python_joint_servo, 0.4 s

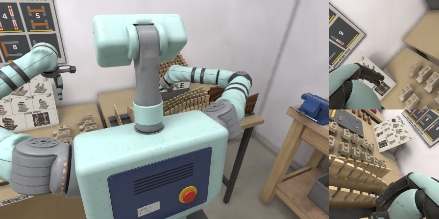R joints 76 74 -67 101 113 -54 7, 542 -201 134, 1 6 -100, 65 76 5, 13, tips 13 26 105, 18 52 105, 3 52 106. L joints 81 65 -43 110 104 -113 94, 536 202 263, 0 0 -100, -100 0 0, 81, tips 13 10 103, 18 -89 104, 3 -89 105. Torso joints 236. Base. Camera -317 132 658, 77 -36 -52, -40 -92 4
right.servo_j([1.334, 1.287, -1.165, 1.767, 1.972, -0.937, 0.118])
right.gripper.move(0.013)
right.move_thumb(0.013, 0.026, 0.105)
right.move_index(0.018, 0.052, 0.105)
right.move_middle(0.003, 0.052, 0.106)
left.servo_j([1.406, 1.134, -0.748, 1.911, 1.809, -1.968, 1.639])
left.gripper.move(0.081)
left.move_thumb(0.013, 0.010, 0.103)
left.move_index(0.018, -0.089, 0.104)
left.move_middle(0.003, -0.089, 0.105)
torso.move(0.236)
base.move(0.000, 0.000, 0.000)

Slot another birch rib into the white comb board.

right.servo_j([1.388, 1.053, -1.134, 1.587, 2.103, -1.077, -0.102])
right.move_thumb(0.013, 0.027, 0.105)
right.move_index(0.018, 0.051, 0.105)
right.move_middle(0.003, 0.051, 0.105)
left.servo_j([1.406, 1.135, -0.747, 1.913, 1.810, -1.968, 1.639])
